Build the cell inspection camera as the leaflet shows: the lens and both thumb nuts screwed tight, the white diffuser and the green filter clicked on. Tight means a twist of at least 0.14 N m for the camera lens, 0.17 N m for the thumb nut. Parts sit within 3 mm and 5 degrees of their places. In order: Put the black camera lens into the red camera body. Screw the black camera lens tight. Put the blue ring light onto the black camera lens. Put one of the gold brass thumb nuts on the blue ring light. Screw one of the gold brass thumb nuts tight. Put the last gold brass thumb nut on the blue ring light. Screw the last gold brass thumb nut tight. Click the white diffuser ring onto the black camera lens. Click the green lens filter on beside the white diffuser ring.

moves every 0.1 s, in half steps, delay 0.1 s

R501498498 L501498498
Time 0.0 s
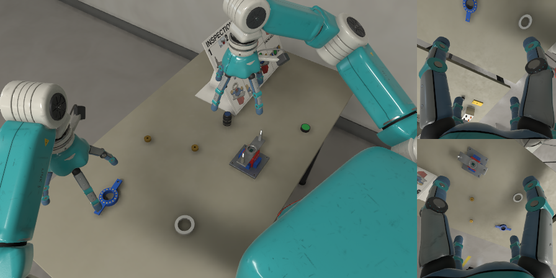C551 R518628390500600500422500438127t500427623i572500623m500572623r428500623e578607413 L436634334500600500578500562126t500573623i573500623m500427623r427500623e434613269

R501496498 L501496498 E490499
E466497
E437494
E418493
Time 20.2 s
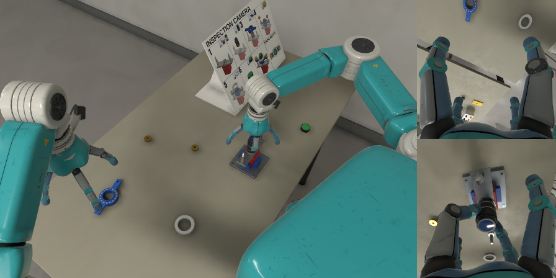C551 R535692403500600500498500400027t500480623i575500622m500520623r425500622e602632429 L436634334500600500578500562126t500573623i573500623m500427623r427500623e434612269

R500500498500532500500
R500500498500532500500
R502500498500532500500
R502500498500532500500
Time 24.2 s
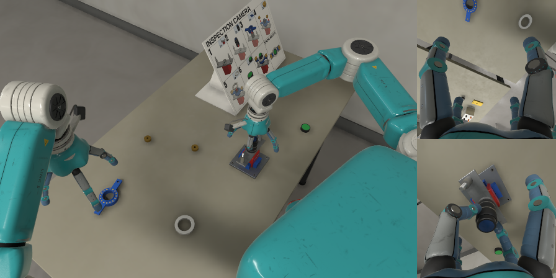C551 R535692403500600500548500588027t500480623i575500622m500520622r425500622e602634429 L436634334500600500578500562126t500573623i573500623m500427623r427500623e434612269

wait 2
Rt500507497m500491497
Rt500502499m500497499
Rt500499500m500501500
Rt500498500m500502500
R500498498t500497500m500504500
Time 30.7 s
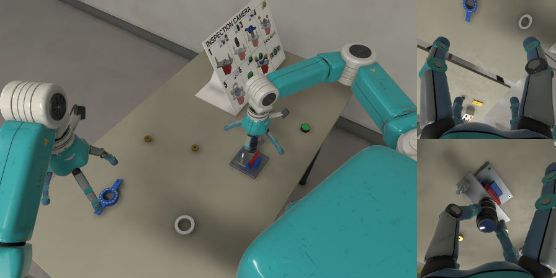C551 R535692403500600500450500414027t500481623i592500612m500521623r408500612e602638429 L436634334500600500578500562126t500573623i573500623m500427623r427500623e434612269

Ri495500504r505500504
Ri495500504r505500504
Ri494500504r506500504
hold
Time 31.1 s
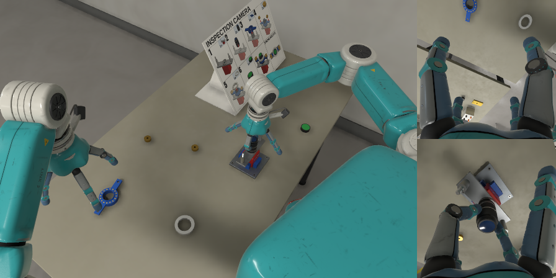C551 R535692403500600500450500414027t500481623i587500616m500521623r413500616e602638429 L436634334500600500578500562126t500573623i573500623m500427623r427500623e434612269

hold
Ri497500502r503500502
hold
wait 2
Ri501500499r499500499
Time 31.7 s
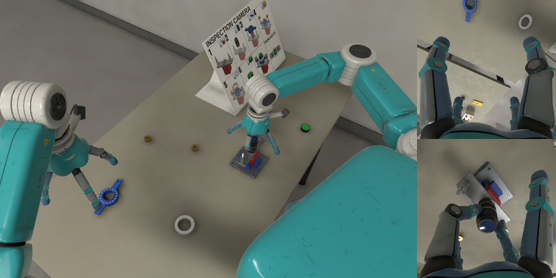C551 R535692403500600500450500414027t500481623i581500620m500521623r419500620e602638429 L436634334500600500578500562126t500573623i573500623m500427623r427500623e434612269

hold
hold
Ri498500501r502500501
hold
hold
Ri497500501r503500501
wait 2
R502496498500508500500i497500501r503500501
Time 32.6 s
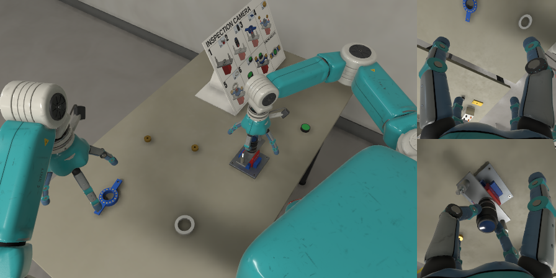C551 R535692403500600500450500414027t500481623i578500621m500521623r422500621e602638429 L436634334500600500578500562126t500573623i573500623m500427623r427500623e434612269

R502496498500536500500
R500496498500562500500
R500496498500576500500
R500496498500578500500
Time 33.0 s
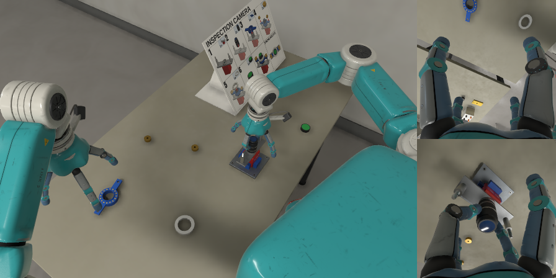C551 R535692403500600500425500434027t500481623i576500621m500521623r424500621e602638429 L436634334500600500578500562126t500573623i573500623m500427623r427500623e434612269

R500496498500578500500
R500496498500580500500
R500496498500580500500
R500496498500578500500
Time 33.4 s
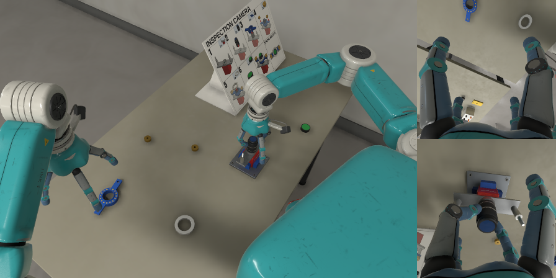C551 R535692403500600500401500487027t500481623i576500621m500521623r424500621e602639429 L436634334500600500578500562126t500573623i573500623m500427623r427500623e434612269

R500496498500578500500
R500496498500578500500
R500496498500578500500
R502496498500578500500
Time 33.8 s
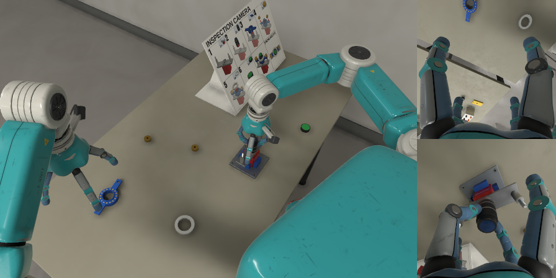C551 R535692403500600500410500543027t500481623i576500621m500521623r424500621e602639429 L436634334500600500578500562126t500573623i573500623m500427623r427500623e434612269

R502496498500580500500
R500496498500580500500
R500496498502578500500
R500496498502578500500
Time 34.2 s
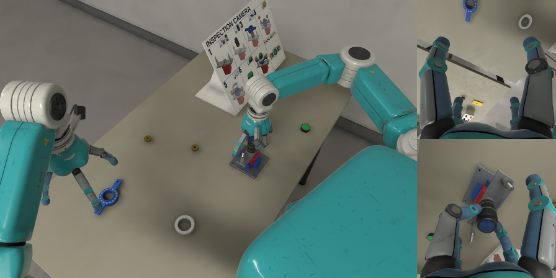C551 R535692403500600500449500586027t500481623i576500621m500521623r424500621e602640429 L436634334500600500578500562126t500573623i573500623m500427623r427500623e434612269

R500496498500578502500
R500496498500572502500
R500496498500544500500
hold
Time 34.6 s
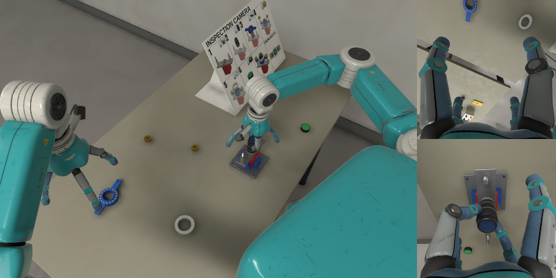C551 R535692402500600500500500600027t500481623i576500621m500521623r424500621e602640429 L436634334500600500578500562126t500573623i573500623m500427623r427500623e434612269

hold
Rt500509496m500488495e498538498
Rt500504498m500494498
Rt500499500m500500501
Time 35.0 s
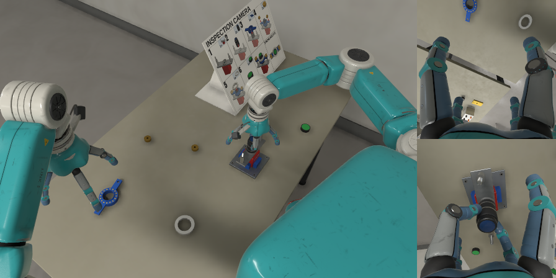C551 R535692402500600500502500600027t500481623i576500621m500521623r424500621e602645428 L436634334500600500578500562126t500573623i573500623m500427623r427500623e434612269

Rt500498500m500501500
Rt500497500m500503500
Rt500497500m500503499
hold
Rt500497500i507500497m500501500r493500497
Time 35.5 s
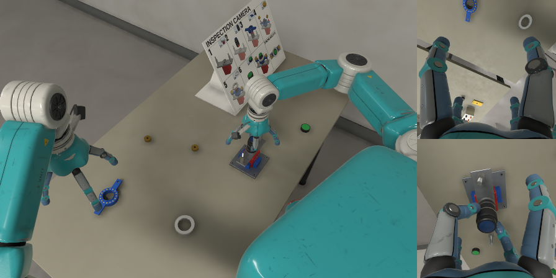C551 R535692402500600500502500600035t500477623i576500621m500525623r424500621e602645428 L436634334500600500578500562126t500573623i573500623m500427623r427500623e434612269

Ri511500494r489500494
Rt500498500i512500493r488500493
Ri511500493m500501500r489500493
Ri510500493r490500493
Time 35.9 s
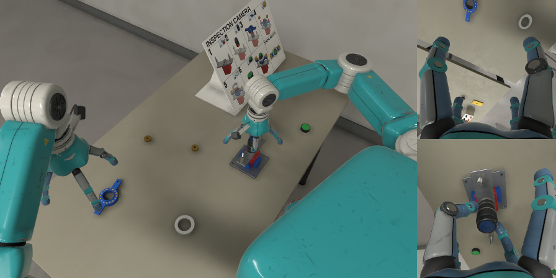C551 R535692402500600500502500600038t500475623i587500615m500525623r413500615e602645428 L436634334500600500578500562126t500573623i573500623m500427623r427500623e434612269

Ri508500494r492500494
hold
Ri503500497r497500497
hold
hold
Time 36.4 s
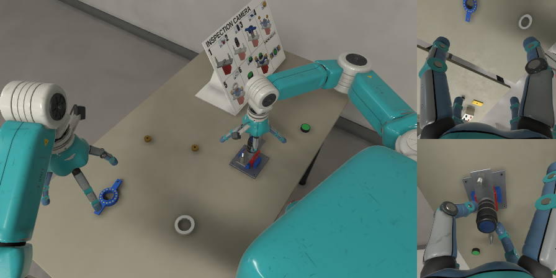C551 R535692402500600500502500600039t500474623i595500609m500526623r405500609e602645428 L436634334500600500578500562126t500573623i573500623m500427623r427500623e434612269

R500498500
R498498500
hold
R500496500
hold
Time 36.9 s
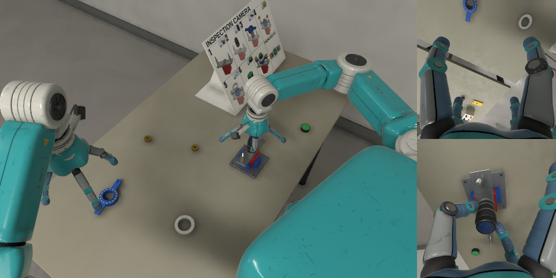C551 R534692403500600500502500600039t500474623i596500608m500526623r404500608e602645428 L436634334500600500578500562126t500573623i573500623m500427623r427500623e434612269

hold
Rt500504500m500497500
Rt500505500m500496500
Rt500505500m500496500
Rt500505500m500496500
Rt500501500m500496500
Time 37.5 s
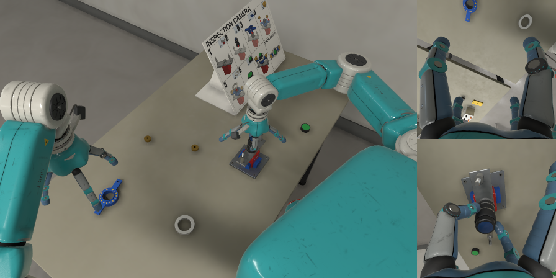C551 R534692403500600500502500600030t500479623i596500608m500522623r404500608e602645428 L436634334500600500578500562126t500573623i573500623m500427623r427500623e434612269

Rm500496500
Rt500504498m500496498
Rt500509496i498500502m500490495r502500502
Rt500513494i496500503m500484492r504500503
Ri495500504r505500504
Ri495500504r505500504
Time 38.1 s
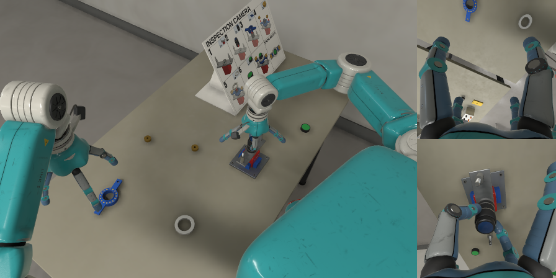C551 R534692403500600500502500600027t500480623i593500611m500520622r407500611e602645428 L436634334500600500578500562126t500573623i573500623m500427623r427500623e434612269

Ri495500504r505500504
Ri495500504r505500504
Ri494500504r506500504
Ri494500504r506500504
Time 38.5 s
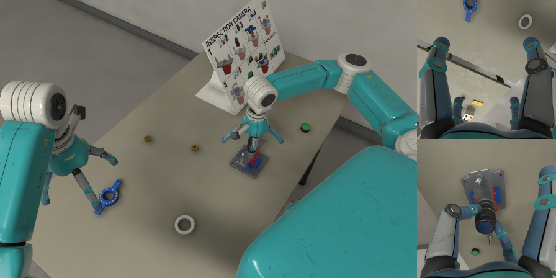C551 R534692403500600500502500600027t500480623i587500615m500520622r413500615e602645428 L436634334500600500578500562126t500573623i573500623m500427623r427500623e434612269

Ri494500503r506500503
Ri494500503r506500503
Ri494500503r506500503
hold
hold
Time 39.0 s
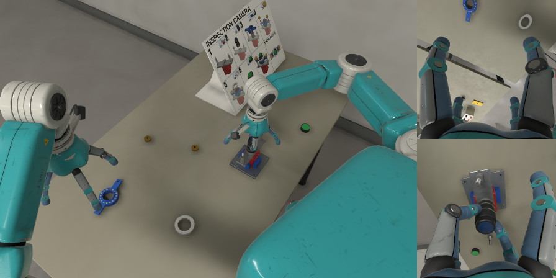C551 R534692403500600500502500600027t500480623i578500620m500520622r422500620e602645428 L436634334500600500578500562126t500573623i573500623m500427623r427500623e434612269

Ri497500502r503500502
hold
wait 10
R502496498500508500500
R502496498500520500500
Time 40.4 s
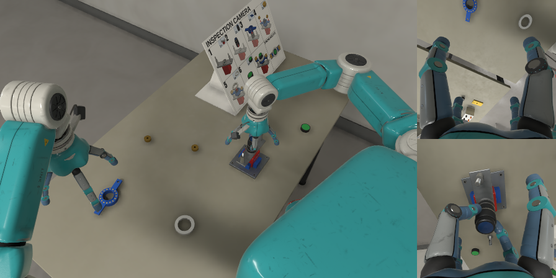C551 R534692403500600500504500600027t500480623i576500622m500520622r424500622e602645428 L436634334500600500578500562126t500573623i573500623m500427623r427500623e434612269

R502496498500528500500
R500496498500530500500
R500496498500530500500
R502496498500532500500
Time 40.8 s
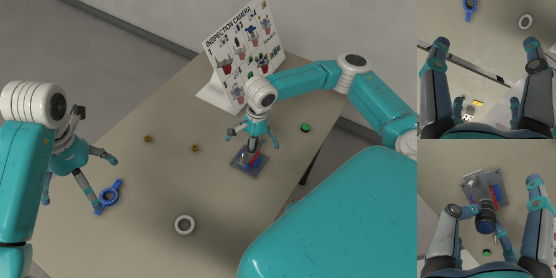C551 R534693403500600500526500597027t500481623i576500622m500521622r424500622e602646428 L436634334500600500578500562126t500573623i573500623m500427623r427500623e434612269

R502496498500532500500
R502496498500530500500
R500496498500530500500
R500496498500524500500
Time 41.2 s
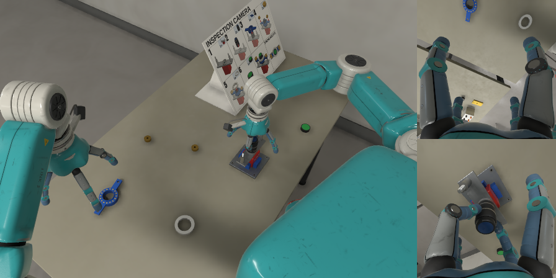C551 R534693403500600500547500588027t500481623i576500622m500521622r424500622e602646428 L436634334500600500578500562126t500573623i573500623m500427623r427500623e434612269

R500496498500512500500
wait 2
Rt500508496i499500500m500488495
Rt500503499i499500500m500496499
Rt500499500i501500500m500501500
Rt500498500i501500500m500502500
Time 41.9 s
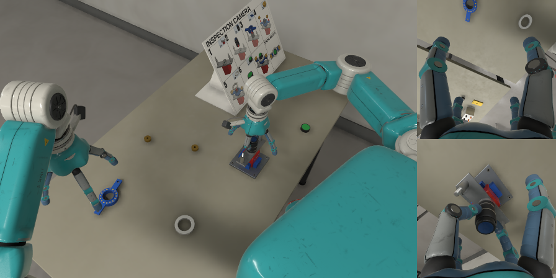C551 R534692403500600500552500586029t500480623i575500622m500522623r424500622e601646428 L436634334500600500578500562126t500573623i573500623m500427623r427500623e434612269

Rt500496500m500503500
Rt500496500m500503500
hold
R502498500t500497500i505500497r494500497
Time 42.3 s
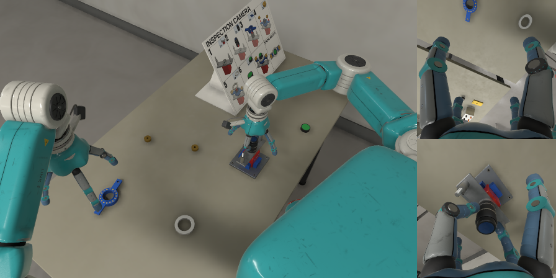C551 R534692403500600500552500586036t500476623i576500622m500525623r424500622e601646428 L436634334500600500578500562126t500573623i573500623m500427623r427500623e434612269

Ri511500494r488500493
Ri514500491m500501500r486500491
Ri511500493r489500493
Ri510500493r491500493
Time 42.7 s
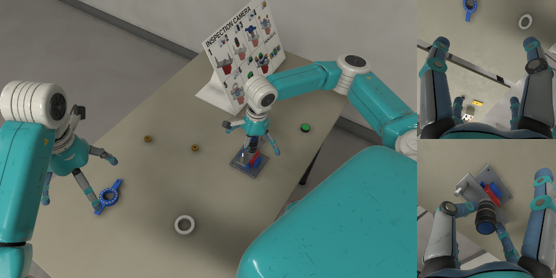C551 R534693403500600500552500586039t500474623i588500615m500526623r411500614e602646428 L436634334500600500578500562126t500573623i573500623m500427623r427500623e434612269

Ri507500494r493500495
Ri505500496r495500496
hold
hold
Rr499500499
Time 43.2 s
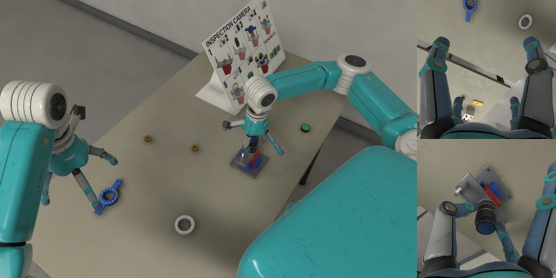C551 R534693403500600500552500586039t500474623i596500609m500526623r405500610e602646428 L436634334500600500578500562126t500573623i573500623m500427623r427500623e434612269

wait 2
R500496498500486500500
R500496498500462500500
R500496498500444500500
R502496498500438500500
